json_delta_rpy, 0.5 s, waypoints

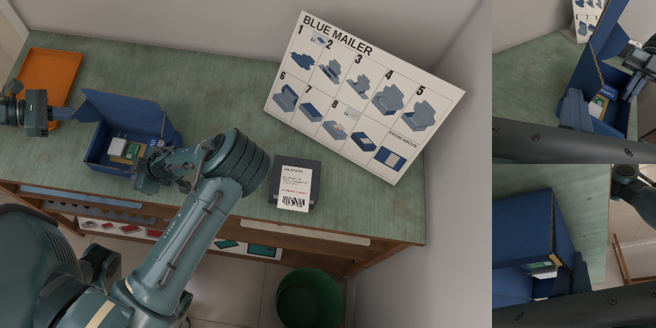R 364 33 42, -10 61 -79, -97 -24 -6, 3. L 423 217 125, 57 -74 -34, -79 -61 -1, 0. Base. Camera 146 -380 984, 36 17 -92, 44 -90 1

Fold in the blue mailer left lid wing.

{"right": {"position": {"x": 1.7, "y": 0.9, "z": -3.0}, "rotation": {"roll": -0.1, "pitch": 0.1, "yaw": -0.3}, "grip": 0.00}, "left": {"position": {"x": -6.8, "y": -12.5, "z": 0.6}, "rotation": {"roll": -0.3, "pitch": 0.2, "yaw": -0.6}}, "base": {"forward": -0.1, "left": 0.0, "turn_left": 0.0}}
